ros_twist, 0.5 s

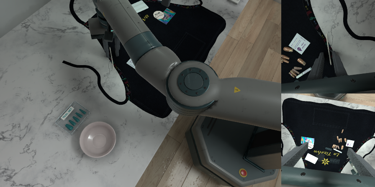R 662 81 246, 0 0 -100, 0 100 0, 128. L 786 265 13, 0 -1 -100, 70 71 0, 26. Camera 493 604 635, 15 -38 -91, -83 -55 9

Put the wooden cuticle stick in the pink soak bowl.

right_twist: {linear: {x: 0.000, y: 0.000, z: 0.000}, angular: {x: 0.00, y: 0.00, z: 0.00}}
right_gripper: {position: 0.128}
left_twist: {linear: {x: -0.001, y: 0.000, z: 0.000}, angular: {x: 0.00, y: 0.00, z: 0.00}}
left_gripper: {position: 0.000}
